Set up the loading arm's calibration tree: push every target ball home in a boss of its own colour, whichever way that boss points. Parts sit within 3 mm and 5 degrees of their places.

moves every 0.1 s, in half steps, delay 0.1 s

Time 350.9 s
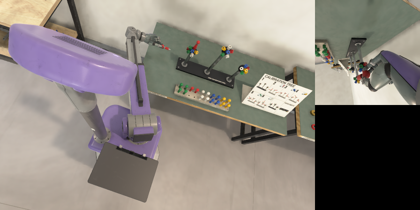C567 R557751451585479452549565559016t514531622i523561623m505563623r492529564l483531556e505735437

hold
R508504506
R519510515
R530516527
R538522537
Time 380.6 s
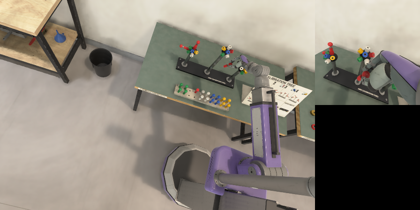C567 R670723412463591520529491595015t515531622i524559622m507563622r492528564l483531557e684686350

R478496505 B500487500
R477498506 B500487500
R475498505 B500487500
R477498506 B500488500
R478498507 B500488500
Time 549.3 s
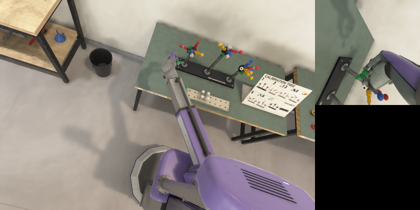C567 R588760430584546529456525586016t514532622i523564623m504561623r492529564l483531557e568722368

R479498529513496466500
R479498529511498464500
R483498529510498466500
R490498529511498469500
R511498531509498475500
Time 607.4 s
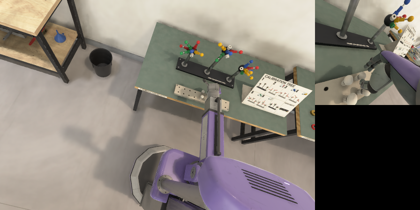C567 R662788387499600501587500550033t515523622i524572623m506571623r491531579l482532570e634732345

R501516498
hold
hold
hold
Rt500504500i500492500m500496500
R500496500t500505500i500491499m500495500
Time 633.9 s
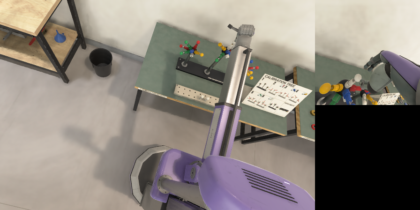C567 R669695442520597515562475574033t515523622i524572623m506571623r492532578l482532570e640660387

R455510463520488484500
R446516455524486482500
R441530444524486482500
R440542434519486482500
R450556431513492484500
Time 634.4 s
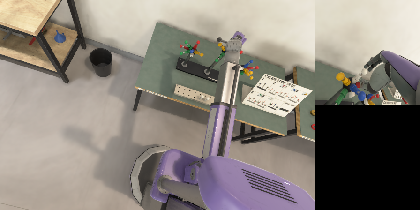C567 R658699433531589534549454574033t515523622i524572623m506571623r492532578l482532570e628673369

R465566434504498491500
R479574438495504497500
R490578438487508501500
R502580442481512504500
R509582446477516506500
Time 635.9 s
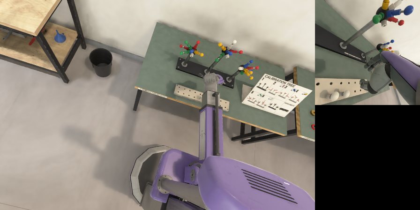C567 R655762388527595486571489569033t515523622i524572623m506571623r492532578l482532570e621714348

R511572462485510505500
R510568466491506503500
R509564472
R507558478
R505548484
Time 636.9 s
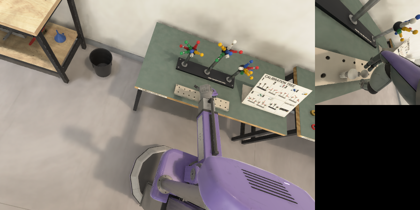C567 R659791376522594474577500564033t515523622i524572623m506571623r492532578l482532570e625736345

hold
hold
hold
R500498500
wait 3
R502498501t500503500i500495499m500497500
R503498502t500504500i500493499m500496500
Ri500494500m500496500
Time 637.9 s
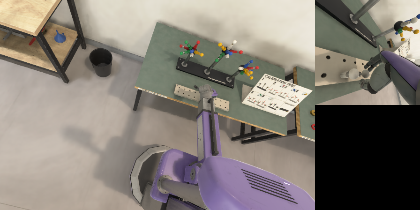C567 R659792376522594474577500564030t516525622i524570623m506570623r492532578l482532570e625737345

Rt499504500i500498500m500496500
Ri500498500m500496500
Rt500503500i500496500m500496500
Rt500504500i500497500m500496500
Rt500499500m500495500
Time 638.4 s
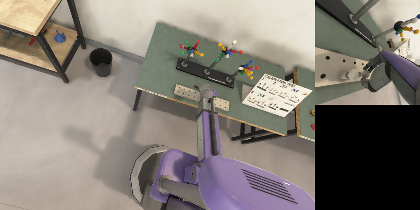C567 R659792377522594474577500564021t515528622i524564623m506564623r492532578l482532570e625737345

Rt501507498i500498499m500498499
Rt502519493i499491498m500492496r500499496l501499497
Rt503529488i498487496m499489494l501499496
Rm499487494r500499496l502499496
Rt503527489i497485496m499486494r500499496l502500496
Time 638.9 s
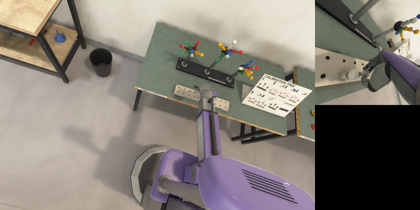C567 R659792377522594474577500564017t515531621i524563623m506563622r492531575l483531567e625737345

Rr500499496l502500496
Rt504527488m500486494r500499496l501499496
Rt504528487i498484495r500499496l500499496
Ri498483495m500485493r500499496l500499496
Rt503529487r500499496
Rt504529486m499484493r500499496l501500498
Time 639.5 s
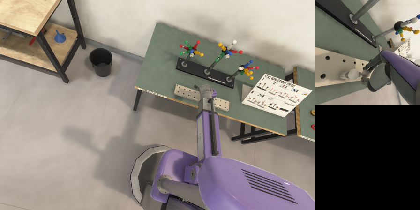C567 R659792377522594474577500564016t515531621i524563623m507563622r492529569l483530560e625737345

R500494500t504530486m498484493r500500496
R501484498
R501476498r499500497l500501499
R501472498
R502466501
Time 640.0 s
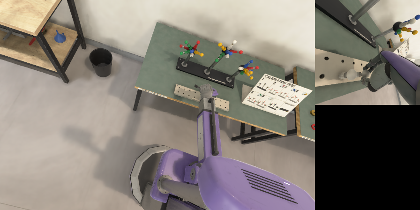C567 R659789376522594474577500564016t515531621i524563623m506563622r492529566l484530557e625735345

R502460504
R503448507
R502434511
R496430517506500499500
R483438522516498494500
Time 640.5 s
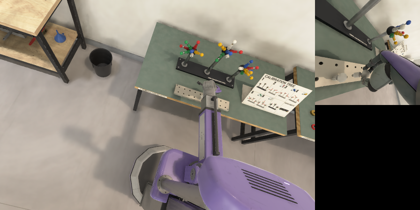C567 R659777378522594474577500564016t515531621i524563623m506563622r492529565l483531556e625725346

R470454523525498490500
R466472523532498488500
R464484522535498487500
R462492521535496487500
R458494520535496487500
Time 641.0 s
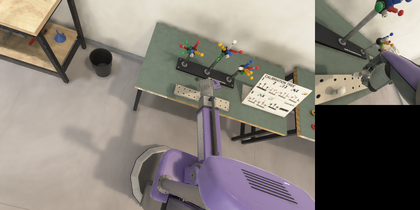C567 R653767385530595495575480563016t515531621i524563623m506563622r492529565l483531556e617721342

R457496522535496487500
R459496523537496488500
R459496523538496487500
R460494521537496488500
R460496521535496487500
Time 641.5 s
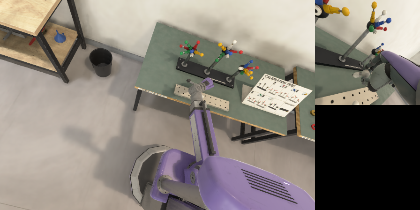C567 R642766393541588526569452554016t515531621i524563623m506562622r492529565l483531556e605729337

R460498521535498487500
R459498523537498488500
R460496524537496488500
R463498523535496487500
R461498522537496488500
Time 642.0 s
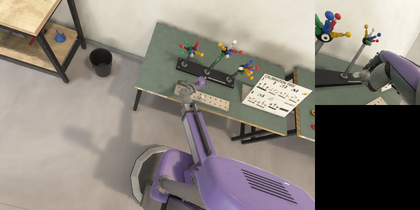C567 R631764400549570552561430537016t515531621i524563623m506562622r492529565l483531556e595741337

R460496524537496488500
R460498524535496487500
R462498525535496487500
R462498525537496488500
R461498527538496487500t503529486i497483494m500485493r500500498
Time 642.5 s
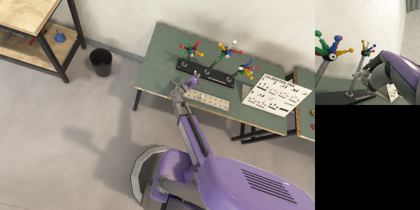C567 R621763407553544572551415514016t515531621i524563623m506562622r492529565l483531556e587755342

R463498531535498487500
R466500533532498488500
R472498539529496488500
R484496547524496492500
R495496547515498495500
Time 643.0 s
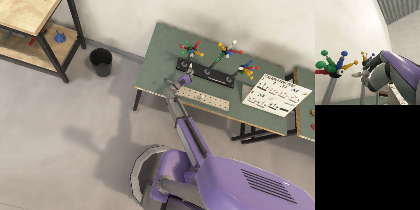C567 R611762416555514583541409489016t514531621i525562622m507562622r492529564l483531556e580769354

R504496538508500498500
R506496520
R504496508
hold
Rt505530486
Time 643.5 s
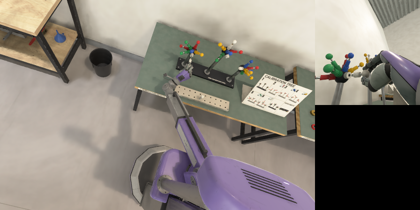C567 R611761424554507584539410482016t514531621i525562622m507562622r492529564l483531556e580773363

hold
hold
R503496502501498498500
R504496508503496499500
R505498511
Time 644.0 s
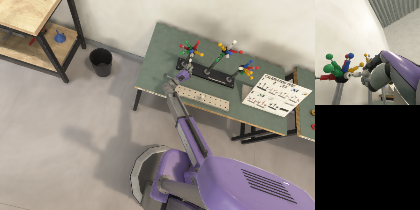C567 R611761425554507584539409482016t515531621i525562622m507562622r492529564l483531556e581773363

R505496511
R504496508
R504496508
R503498507
R503498507
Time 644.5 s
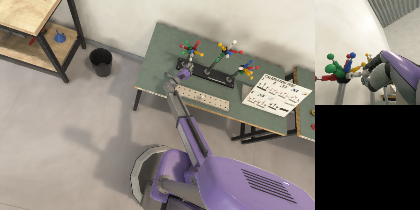C567 R612760428553506585539410482016t515531621i525562622m507562622r492529564l483531556e582773366

R503498507
R503496507
hold
hold
R501498498
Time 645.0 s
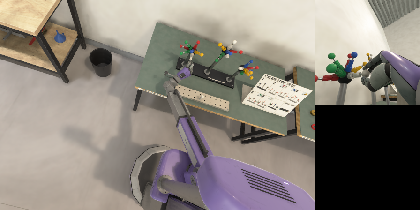C567 R612760430553506585539410482016t515531621i525562622m507562622r492529564l483531556e582773368

Rt506530486i496483495
hold
R503498499
R502498504
R504496508
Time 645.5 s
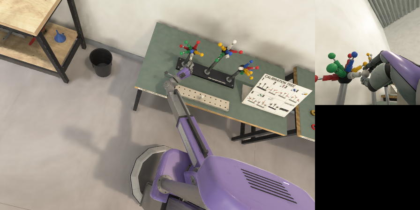C567 R612760430553506585539410482016t516531622i525562623m507562622r492529564l483531556e582773368

R503496509
R504496508
R504498505
R504496505
R503496507
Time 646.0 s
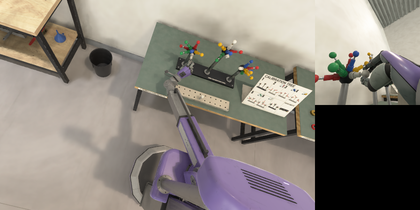C567 R613760432553506585539410482016t516531622i524562623m507562622r492529564l483531556e582773370

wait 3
R504496505
R502496504
R502498501
R501498498
R501498496
R501496496
R501496496
Rt503530485m499487494
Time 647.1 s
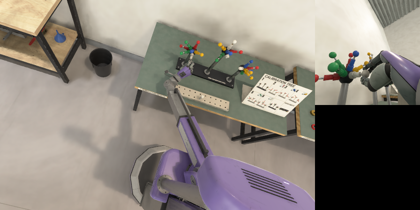C567 R613760432553506585539410482016t516531622i524562623m507562622r492529564l483531556e583773370

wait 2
Rt502516494i498491497m500493497r500500499
Rt501500500i501500500m501500500r500500501
Ri500501500m500501500r499500500
Rt500499500r500500499
Ri499501500m500501500r500500499
Rt500500499i500501500m500501500
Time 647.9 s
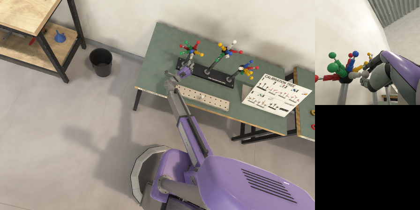C567 R613760431553506585539410482021t516527622i524564623m507564622r492529565l483531557e583773370

Rt500497499i500505500m500505500r500500501l500500501
Rt500494500i500507500m500509500r500500503l500500502
Rt499495500m500507500r499502509l500500508
Rt499498500m500503500l500500508
R500498493t499500500r500501506l500501509
R498500482i499501500r500501504
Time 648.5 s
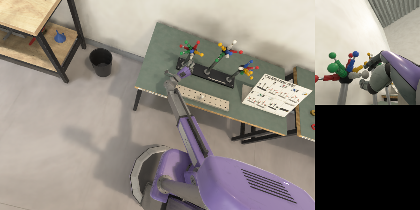C567 R613760431553506585539410482034t515522622i524571623m507572623r491530572l483531563e582773370

R494500470r500501503l500501505
R491500463t500501500r500501503l500501502
R493500464l500501502
R495500468l500501502
R498498477
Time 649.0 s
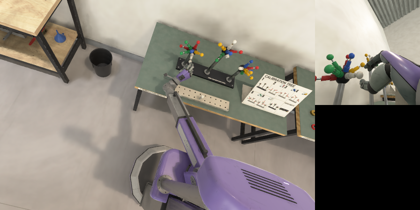C567 R611761424553506585539410482033t515523622i523572623m507571623r492531578l482532569e581773363

R499498487
hold
hold
hold
R505498496498502503500
R508500491494502506500
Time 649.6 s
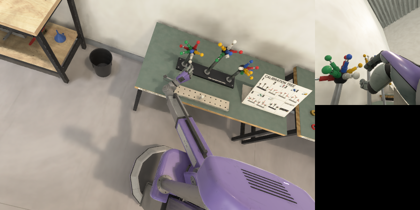C567 R610761422553506585539410482033t515524622i523572623m507571623r492531578l482532570e580773360

R514500483490504512500
R520500477485506516500
R525500473481510521500
R530500469479512525500
R532502466475512527500
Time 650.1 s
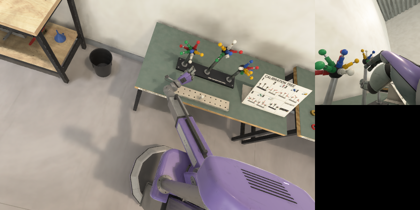C567 R614762418555521581549413489033t515524622i523572623m507571623r492531578l482532570e581766356

R535502465474510528500
R535502465474510528500
R534502467475512527500
R534502467475512527500
R534502467474512528500
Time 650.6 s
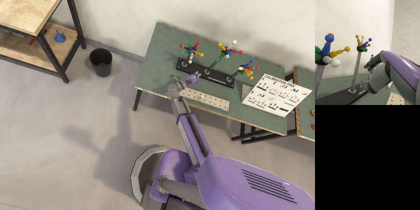C567 R623764409554551568568426502033t515524622i523572623m507571623r492531578l482532570e584752349

R535502465474512528500
R534502467474512528500
R534502467475512527500
R535504468475512527500
R535504468475512527500
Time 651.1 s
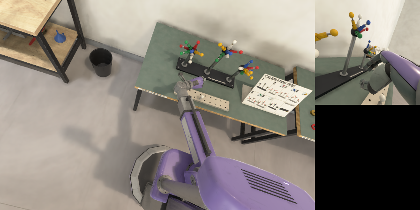C567 R631767400543576548584447508033t515524622i523572623m507571623r492531578l482532570e590738346

R536504467474512528500
R536504467474510528500
R538504468475510527500
R537506469475512527500
R537508469475512527500
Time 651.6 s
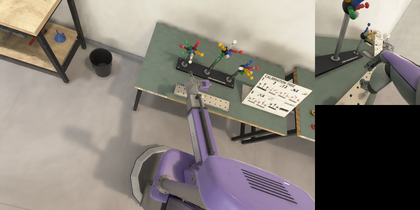C567 R639769391526593526595471509033t515524622i523572623m507571623r492531578l482532570e602727347

R535510468475510527500
R534516467478510526500
R528530468480510523500
R521546471483508518500
R510558478489504509500
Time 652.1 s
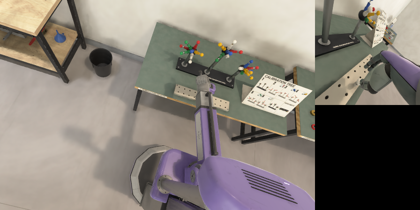C567 R647774382504600504600496503033t515524622i523572623m507571623r492531578l482532570e615722351

R503560485
R500552493
R502540497
R501532498
R501524498
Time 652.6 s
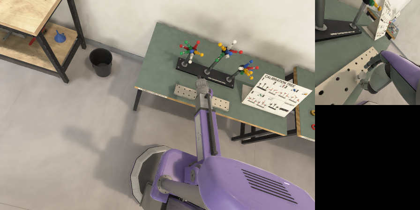C567 R648788379500600499600500501033t515524622i523572623m507571623r492531578l482532570e618733351

R501514498
hold
hold
hold
R500498500t500503500i500497500m500497500
R502496501t500504500i500496500m500496500
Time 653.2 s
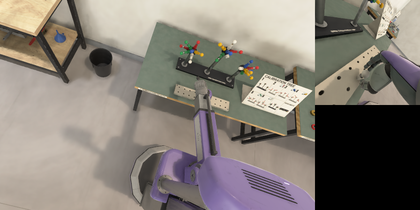C567 R648792379500600499600500501033t515524622i523572623m507571623r492531578l482532570e618736351

Ri500496500m500496500
Rt500504500i500495500m500496500
Ri500495500m500496500
Rt500503500i500495500m500496500
Rt500499500i500495499m500496500
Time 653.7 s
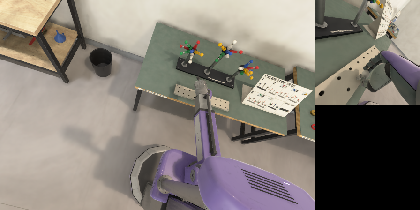C567 R648791379500600499600500501021t515528622i523565623m507565623r492531578l482532570e618735351

Rt500501500i500499500m499500500
Rt501513496i499495499m499495498r500499498l500500499
Rt503526490i498490497m499490495r500499496l501499496
Rt504532485i498483495m499485493
Rt503529486i498483495r500499496l502499496
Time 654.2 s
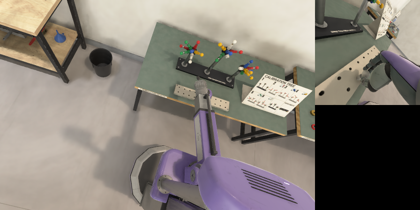C567 R648791379500600499600500501017t516531621i523563623m506564622r492531576l482532568e618735351

Rt503529487i498483495m500484493r500499496l501499496
Ri497483495m500484493r500499496
Rr500499496l501499496
Rr500499496l501500496
hold
Rr500499496l500500498
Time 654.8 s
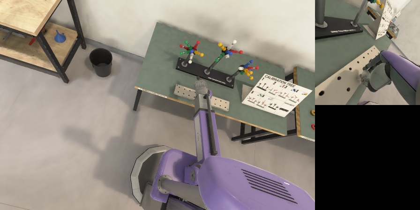C567 R648791379500600499600500501016t515531621i524562623m506563622r492529570l484530561e618735351

Rr500499496l500500498
Rt502516495i498492498m500492497r500500498l500500499
Rt500501500i501500500m501500500r500501502l500500501
Rt500499500i500501500m500501500
hold
Rt500500499i499501500m499501499
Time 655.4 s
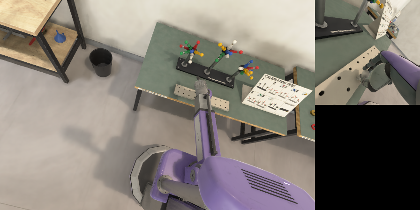C567 R648791379500600499600500501020t515529622i525564623m507565623r492529569l483530559e618735351

Rt500500499m500501500
Rt500496500i500505500m500505500l500500501
Ri500506500m500505500r500501504l500501506
Ri500504500r499501506l499501507
Rt500500501m500501500r499501506l499501505
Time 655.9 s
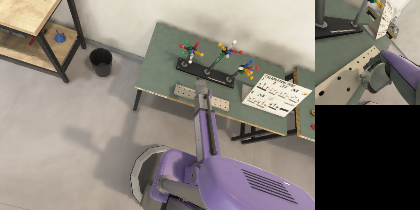C567 R648791379500600499600500501029t515526621i524569623m506570622r492530572l483531562e618735351

Ri499500500m500499500
Rt500501500r500501502l500501502
Rr500501502l500501505
R501500496
Rl500501502
Rl500500502
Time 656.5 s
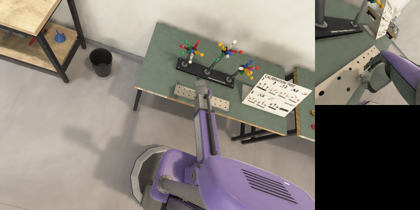C567 R648791379500600499600500501028t515526622i523569623m506569622r491531578l482532569e618736351

hold
Rl500500501
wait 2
Rt500503500i500496500m500498500
Rt500504500i500495500m500496500
Rt500504500i500494500
Rt500504500i500494499m500496500
Rt500499500i500499500m500496501
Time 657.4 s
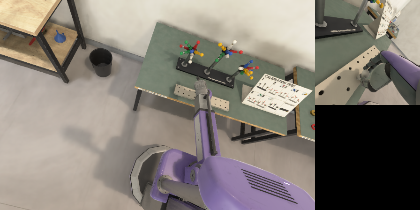C567 R648792379500600499600500501022t515529622i524565623m506566622r491531579l482532570e618736351

hold
hold
Rt501514496i499493499m500496498r500499497l500500499
Rt502524491i498488497m500491495r500499496l501499497
Rt502522492i499490497r500499496l502499496
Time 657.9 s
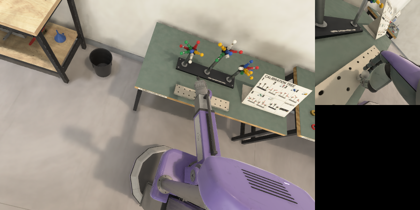C567 R648792379500600499600500501020t515528622i524564623m506563623r491531578l482532570e618736351

Rt503522492i498488497m499490495r500499496l502499496
Rm499489495r500499496l502500496
Rt503523491i498487496r500499496l501499496
Rr500499496l501499496
Rt503523490i498486496m500488495r500499496l500499496
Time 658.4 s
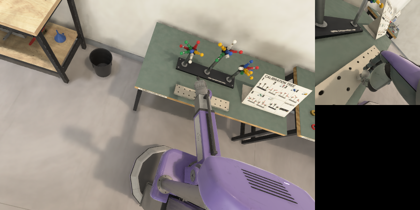C567 R648792379500600499600500501017t515531621i523563623m506563622r491530573l484531563e618736351

Rt503524490r500499496
Rr500499496
Rt503525490i498485496r500499496l500501499
Rt503525489m500487494r500500496l500501499
Rt503526489i498484496r500500496l500501499
Rt503527488m499486494l500501499
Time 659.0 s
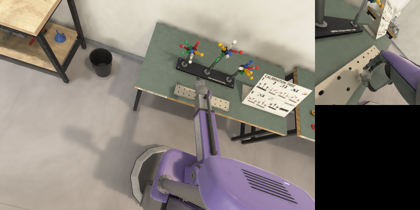C567 R648792379500600499600500501017t515531621i524563623m506563622r492528567l483530558e618736351

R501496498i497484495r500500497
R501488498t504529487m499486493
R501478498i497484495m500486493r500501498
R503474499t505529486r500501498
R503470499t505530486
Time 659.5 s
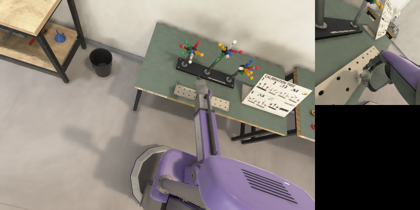C567 R648789379500600500600500501016t514531621i524563623m506562622r492528565l483531556e618734351

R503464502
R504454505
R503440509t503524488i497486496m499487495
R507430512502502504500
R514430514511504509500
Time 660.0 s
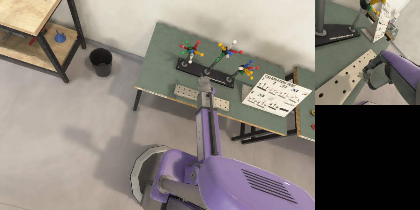C567 R649779380500600499600500501000t516542618i523555621m506558620r492529564l483531556e618725352

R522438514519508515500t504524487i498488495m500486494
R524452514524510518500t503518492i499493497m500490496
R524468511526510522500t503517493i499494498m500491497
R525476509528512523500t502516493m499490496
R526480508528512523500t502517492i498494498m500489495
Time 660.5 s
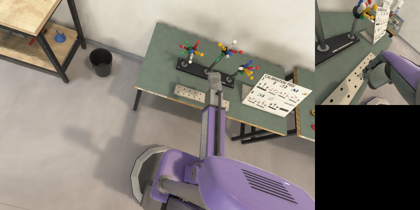C567 R653765385487598516599514495000t516542619i523553621m506557622r492529564l483531556e627712350

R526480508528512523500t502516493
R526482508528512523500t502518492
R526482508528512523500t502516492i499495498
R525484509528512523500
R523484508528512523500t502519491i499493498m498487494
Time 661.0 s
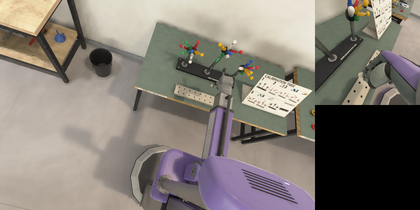C567 R659760388471586541593536491000t516542619i523553621m507558622r492529564l483531556e639708343

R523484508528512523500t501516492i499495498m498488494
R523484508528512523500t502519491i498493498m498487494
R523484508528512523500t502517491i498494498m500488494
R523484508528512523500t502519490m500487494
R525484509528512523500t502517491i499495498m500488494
